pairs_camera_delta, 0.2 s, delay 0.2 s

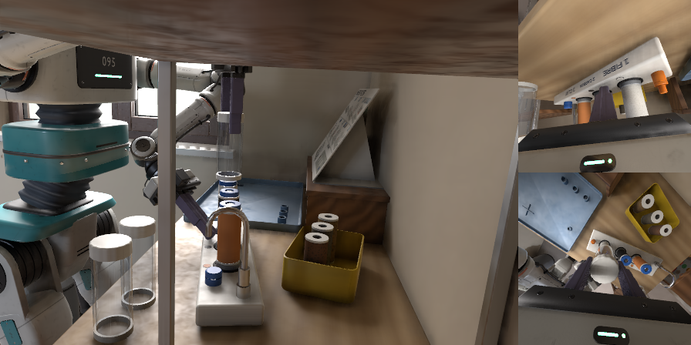R -65 -103 869, -5 97 22, 35 22 -91, 58. L -111 135 871, 64 72 -27, 52 -15 84, 0. Base. Camera 381, 5 -98 -21

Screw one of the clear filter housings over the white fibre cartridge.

R: position x=-1 y=+17 z=+4 grip=-10 | L: position x=+0 y=+2 z=+2 rotation rx=+0.4 ry=-0.2 rz=+0.4 | base forward=+0 left=+0 turn_left=+0.0
